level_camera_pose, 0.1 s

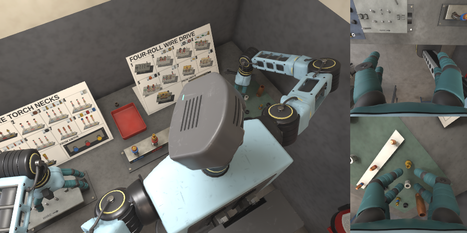R 288 1022 738, 0 100 -1, 27 0 96, 21, tips 19 -18 131, 19 19 131, -19 19 131, -19 -19 132. L -344 745 188, 0 100 0, 87 0 49, 112, tips 19 66 131, 19 -66 131, -19 -66 131, -19 66 131. Base. Camera 1079, -2 86 50, 100 2 0
R572756435500600499527500596021t500500500i500500500m500500500r500500500 L414686297500600500587500549112t500500500i500500500m500500500r500500500 B500500500

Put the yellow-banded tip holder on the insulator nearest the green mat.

R572757435500600500527500596021t500499500r500501500
